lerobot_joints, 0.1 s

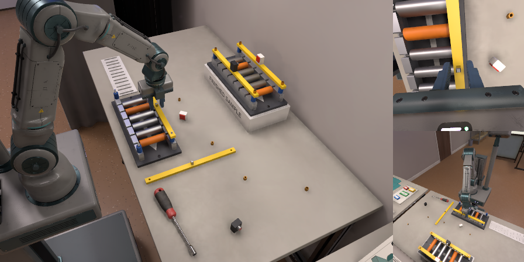R joints 2 17 21 119 3 42 -75, 459 144 88, 0 14 -99, 100 1 0, 28. Torso joints 480. Base. Camera 234 -697 843, 29 63 -72, 91 -41 1
{"j1.pos": 2.1, "j2.pos": 17.3, "j3.pos": 20.6, "j4.pos": 119.4, "j5.pos": 2.8, "j6.pos": 41.9, "j7.pos": -75.0, "grip.pos": 26, "t1.pos": 479.8, "forward.pos": 0.0, "left.pos": 0.0, "turn_left.pos": 0.0}

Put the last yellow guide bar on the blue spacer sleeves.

{"j1.pos": 2.3, "j2.pos": 16.8, "j3.pos": 20.6, "j4.pos": 119.2, "j5.pos": 3.0, "j6.pos": 42.6, "j7.pos": -74.9, "grip.pos": 26, "t1.pos": 479.9, "forward.pos": 0.0, "left.pos": 0.0, "turn_left.pos": 0.0}
